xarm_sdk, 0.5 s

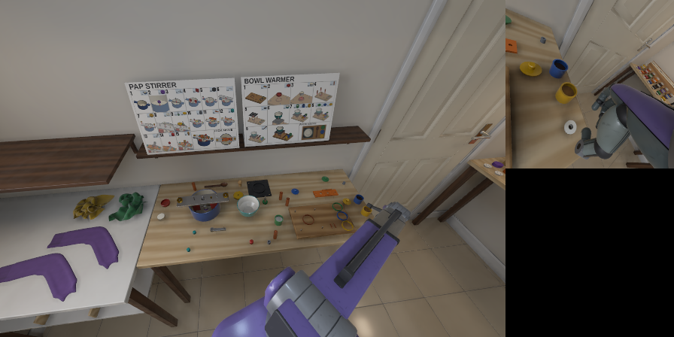R 226 -642 61, 0 1 -100, 36 -93 -1, 19, tips 17 21 105, 17 74 105, 6 37 87, -8 31 79, -18 32 71. Base. Camera 29 133 893, 66 -31 -69, -43 -90 0
arm.set_servo_cartesian([226.2, -641.8, 61.0, -179.7, -0.1, 20.9])
arm.set_gripper_position(173)
arm.move_thumb(16.5, 21.3, 104.8)
arm.move_index(16.7, 74.1, 105.2)
arm.move_middle(6.2, 36.6, 86.9)
arm.move_ring(-8.4, 31.1, 78.6)
arm.move_little(-18.3, 31.8, 70.8)
base.move(0.0, 0.0, 0.0)

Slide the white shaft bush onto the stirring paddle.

arm.set_servo_cartesian([231.5, -634.6, 1.1, -179.7, -0.1, 20.8])
arm.set_gripper_position(171)
arm.move_thumb(17.3, 21.1, 104.9)
arm.move_index(16.6, 74.2, 105.2)
arm.move_middle(6.1, 37.0, 86.9)
arm.move_ring(-8.4, 31.1, 77.7)
arm.move_little(-18.0, 32.1, 71.2)
